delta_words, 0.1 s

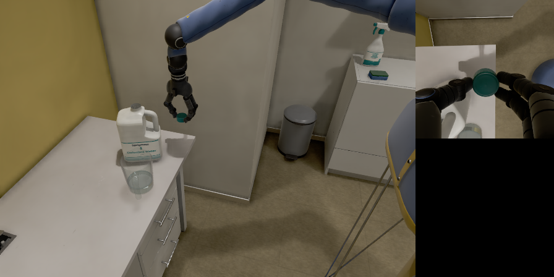R -115 764 1100, 1 100 -1, 93 -1 -37, 36, tips 0 -30 176, 15 29 178, -15 28 178. Camera 923, 0 63 78, 100 0 0

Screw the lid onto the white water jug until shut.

R right 2 up 48 near 13 ccw 18 tipright 1 close 15t500527490i500477493m500478493
